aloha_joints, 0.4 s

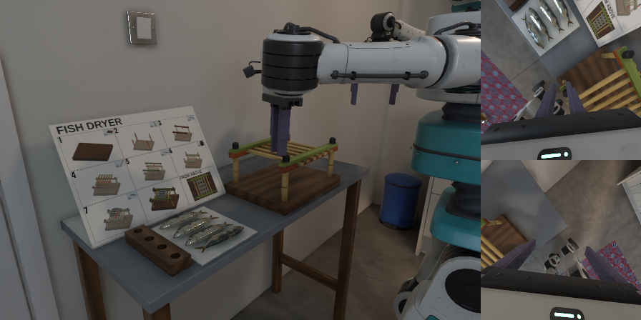R joints 101 67 -77 126 -73 105 -68, 339 -273 263, 0 0 -100, -77 -64 0, 128. L joints 89 53 -81 113 92 -98 119, 418 231 185, 1 2 -100, 85 -52 0, 27. Torso joints 380. Base. Camera 6 910 412, 59 -74 -31, -78 -62 0
[1.554, 0.922, -1.422, 1.978, 1.600, -1.713, 2.080, 0.21, 1.761, 1.163, -1.350, 2.196, -1.270, 1.839, -1.185, 1.00, 0.380, 0.000, 0.000, 0.000]

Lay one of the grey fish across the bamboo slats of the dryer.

[1.465, 1.104, -1.451, 1.946, 1.472, -1.648, 2.004, 0.21, 1.761, 1.163, -1.350, 2.197, -1.270, 1.839, -1.184, 1.00, 0.380, 0.000, 0.000, 0.000]
